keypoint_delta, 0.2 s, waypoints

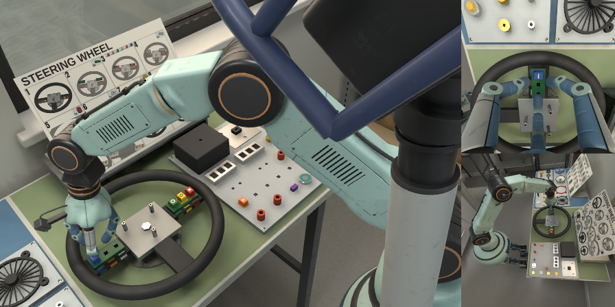R -319 720 520, -12 99 -10, -24 7 97, 31, tips 0 -24 146, 20 12 146, -20 11 147. Base. Camera 823, -3 68 74, 100 5 0

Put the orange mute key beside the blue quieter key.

R521488513505501497503502505t500500500i500500500m499501500 B500500500
